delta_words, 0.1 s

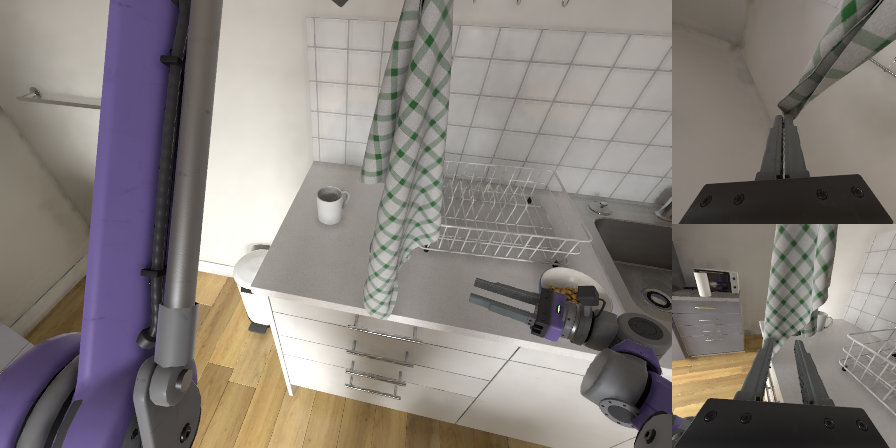R 278 530 367, -85 14 50, 51 0 86, 30. L 98 -61 476, 86 -30 42, -19 57 80, 2. Camera 707, 0 69 72, 100 0 0

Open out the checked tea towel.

L right 0 tipaway 0 close 2
